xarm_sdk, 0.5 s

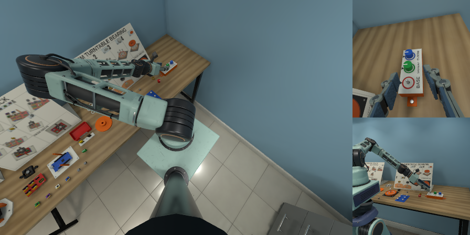R 431 -348 89, 10 -78 -62, -99 -14 1, 52. Base. Camera -45 92 735, 23 -28 -93, -78 -63 0
arm.set_servo_cartesian([431.1, -347.8, 89.2, 178.9, -52.0, -81.2])
arm.set_gripper_position(318)
base.move(0.0, 0.0, 0.0)

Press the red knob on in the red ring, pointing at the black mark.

arm.set_servo_cartesian([432.2, -290.6, 82.4, 179.7, -52.1, -100.8])
base.move(0.0, 0.1, 0.0)
